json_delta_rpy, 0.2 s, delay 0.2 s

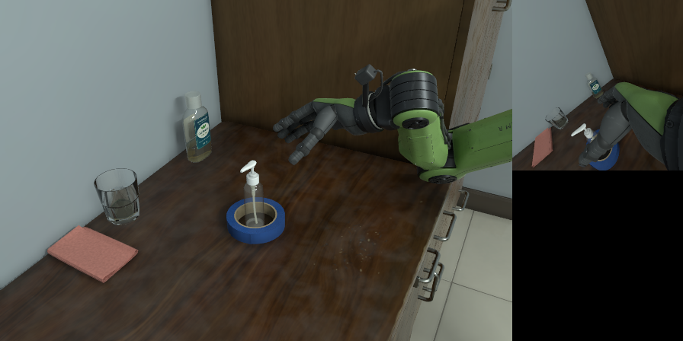R 508 -399 184, 82 -5 -57, -11 -99 -6, 96, tips 15 -11 123, 22 105 124, 4 105 125, -13 106 122. Camera 737 285 596, -20 -81 -55, -96 26 -4

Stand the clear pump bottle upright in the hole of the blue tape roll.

{"done": true}
